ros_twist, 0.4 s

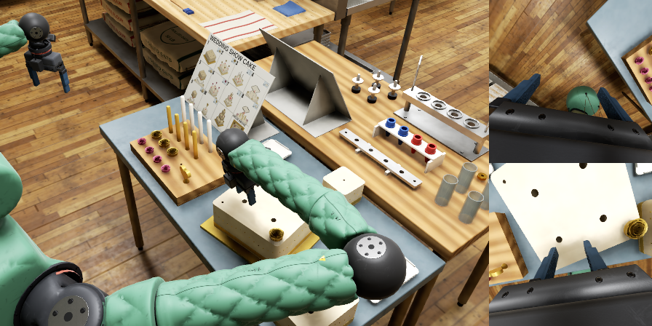R 664 -212 172, 19 -8 -98, -35 -94 1, 49. L 642 567 269, 0 0 -100, 26 -97 0, 110. Base. Camera -151 -743 1151, 63 41 -66, 56 -83 1

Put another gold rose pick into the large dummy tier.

right_twist: {linear: {x: 0.073, y: 0.229, z: -0.023}, angular: {x: 0.00, y: 0.00, z: 0.00}}
right_gripper: {position: 0.049}
left_twist: {linear: {x: -0.001, y: 0.000, z: 0.001}, angular: {x: 0.00, y: 0.00, z: 0.00}}
left_gripper: {position: 0.110}
cmd_vel: {linear: {x: 0.000, y: 0.000}, angular: {z: 0.000}}
